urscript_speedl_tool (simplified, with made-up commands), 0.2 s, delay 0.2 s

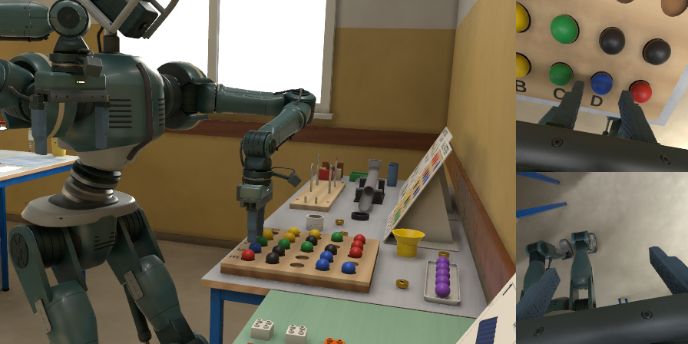R -313 129 953, 0 100 0, -59 0 -81, 110. L 8 362 1252, 0 100 0, -27 0 -96, 43. Base. Camera 431, 1 17 99, 100 -4 0

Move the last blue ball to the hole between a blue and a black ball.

right: speedl(in_tool([0.000, 0.000, 0.000, 0.00, 0.00, 0.00]), a=5)
right: rq_move(0)
left: speedl(in_tool([0.000, 0.000, 0.054, 0.00, 0.00, 0.00]), a=5)
left: rq_move(154)
set_base([0.000, 0.000, 0.00])
